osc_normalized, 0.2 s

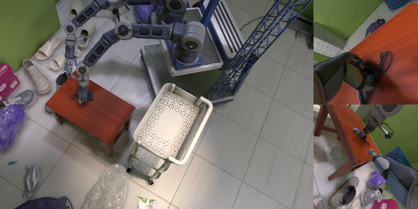R 830 -99 373, 2 10 -99, 36 93 10, 27, tips 47 87 62, 22 122 80, 4 131 84, -14 119 85. L 817 162 353, 0 2 -100, -27 -96 -2, 21, tips 14 -16 90, 13 -63 92, 6 -36 62, -8 -34 56. Camera 794 878 1842, -25 -35 -90, -95 28 16

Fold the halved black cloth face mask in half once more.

[0.000, 0.000, 0.000, 0.000, 0.000, 0.000, 0.34, 0.000, 0.000, 0.000, 0.000, 0.000, 0.000, 0.000, 0.000, 0.000, 0.000, 0.000, 0.000, 0.000, -0.001, -0.031, 0.000, 0.000, 0.000, 0.47, 0.000, 0.000, 0.000, 0.000, 0.000, 0.000, 0.000, 0.000, 0.000, 0.000, 0.000, 0.000]
